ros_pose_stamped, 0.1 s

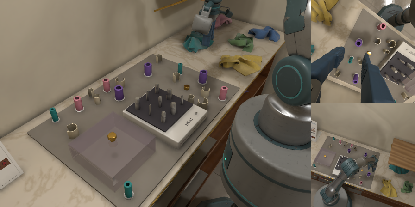R 332 -410 234, 0 1 -100, 9 100 1, 49. Camera 239 601 727, 23 -73 -65, -95 -31 1
pose: {position: {x: 0.3317, y: -0.4099, z: 0.2344}, orientation: {x: 0.044, y: 0.999, z: 0.003, w: 0.002}}
gripper: {position: 0.0491}

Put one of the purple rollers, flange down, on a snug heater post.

pose: {position: {x: 0.3274, y: -0.4138, z: 0.2109}, orientation: {x: 0.043, y: 0.999, z: 0.000, w: 0.002}}
